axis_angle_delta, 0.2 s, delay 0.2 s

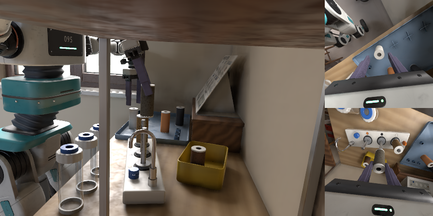R 480 -58 266, 36 9 -93, -25 97 0, 43. L 292 316 143, 0 -1 -100, 30 95 0, 70. Base. Camera 707 -806 381, -23 95 -21, 97 24 5

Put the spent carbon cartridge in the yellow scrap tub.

right position: 6.8 0.7 0.0; rotation: -0.28 -0.88 -0.37 0.1; gripper: 3.8
left position: 0.0 0.0 0.0
base: 0.0 0.0 0.0
